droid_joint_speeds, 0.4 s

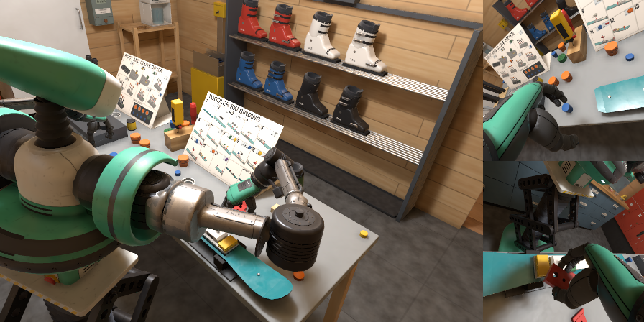R joints 91 90 -94 116 123 -85 -99, 312 -311 126, 1 1 -100, -52 86 0, 33, tips 15 23 124, 24 71 125, 6 71 125, -10 42 56, -22 42 51. L joints 84 91 -79 133 61 -63 50, 434 300 171, 0 1 -100, -100 0 0, 63, tips 15 -8 125, 24 -85 125, 6 -86 126, -10 -40 66, -22 -39 60. Torso joints 257. Base. Camera -371 -571 817, 78 30 -55, 39 -92 5

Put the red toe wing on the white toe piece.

[-0.03, -0.26, 0.04, 0.12, -0.08, -0.21, -0.23, 0.81, 0.000, 0.000, 0.000, 0.000, 0.000, 0.000, 0.000, 0.000, 0.000, 0.000, 0.000, 0.000, 0.000, 0.000, 0.000, 0.00, 0.00, 0.00, 0.00, 0.00, 0.00, 0.00, 0.35, 0.000, 0.000, 0.000, 0.000, 0.000, 0.000, 0.000, 0.000, 0.000, 0.000, 0.000, 0.000, 0.000, 0.000, 0.000, 0.000, 0.000, 0.000, 0.000]
